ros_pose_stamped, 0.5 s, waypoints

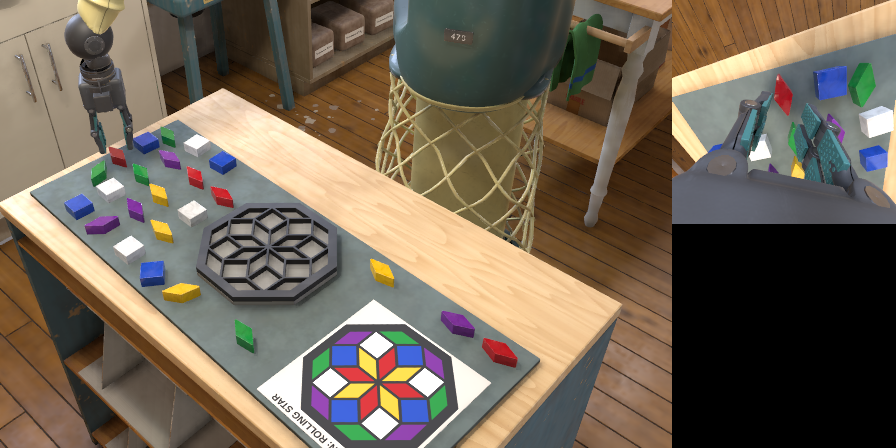R 564 -626 80, -1 0 -100, -53 85 1, 42. Base. Camera 1649 229 987, -71 -25 -66, -32 95 -1
pose: {position: {x: 0.5643, y: -0.6264, z: 0.0797}, orientation: {x: 0.276, y: -0.961, z: -0.003, w: 0.003}}
gripper: {position: 0.0416}
base: {forward: 0.0000, left: 0.0000, turn_left: 0.000}

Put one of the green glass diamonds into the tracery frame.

pose: {position: {x: 0.6125, y: -0.6439, z: 0.0697}, orientation: {x: 0.253, y: -0.968, z: -0.003, w: 0.001}}
base: {forward: 0.0003, left: 0.0000, turn_left: 0.000}
